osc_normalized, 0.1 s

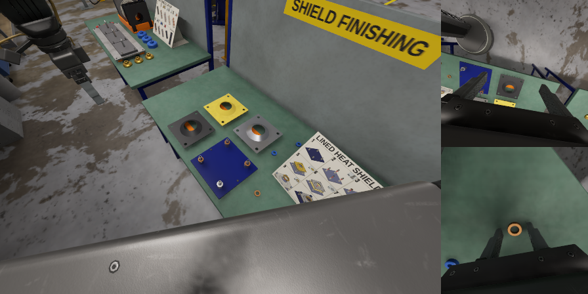R 133 -761 17, 0 0 -100, -98 17 0, 50. L 578 301 463, 0 0 -100, 86 50 0, 110. Base. Head -10 58. Camera 118 -13 772, 52 -9 -85, -17 -98 0

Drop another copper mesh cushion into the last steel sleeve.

[0.003, -0.005, -0.003, 0.000, 0.000, 0.000, 0.08, 0.000, 0.000, 0.000, 0.000, 0.000, 0.000, -1.00, 0.000, 0.000, 0.000, 0.000, 0.000]
